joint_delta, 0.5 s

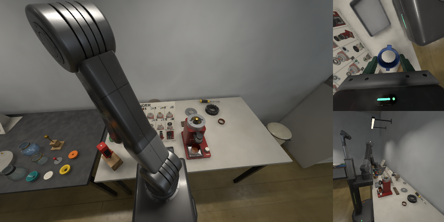R joints -49 31 135 0 14 162, 251 124 164, 0 0 -100, -92 39 0, 63. Torso joints 535. Base. Camera -90 -6 817, 69 -6 -72, -8 -100 0

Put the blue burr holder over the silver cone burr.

R683306478498718258498 B500500500
